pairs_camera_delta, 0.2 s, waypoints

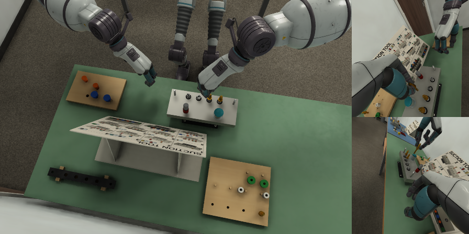R -129 -168 1003, 3 36 93, 73 63 -26, 32, tips 21 32 153, 34 84 155, 9 85 154. L 116 -93 861, 3 36 93, 82 -54 18, 0, tips 21 -44 153, 24 -70 155, 9 -56 79. Base. Camera 1772, -3 -36 -93

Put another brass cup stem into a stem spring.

R: position x=+0 y=+0 z=+0 grip=+1 thumb thumb_x=+0 thumb_y=+0 thumb_z=-1 index index_x=+0 index_y=+0 index_z=+0 | L: position x=-23 y=-14 z=+33 rotation rx=+0.0 ry=+0.1 rz=+0.3 thumb thumb_x=+2 thumb_y=-12 thumb_z=-4 index index_x=+2 index_y=+13 index_z=-4 middle middle_x=+0 middle_y=+0 middle_z=+0 | base forward=+0 left=+0 turn_left=+0.0
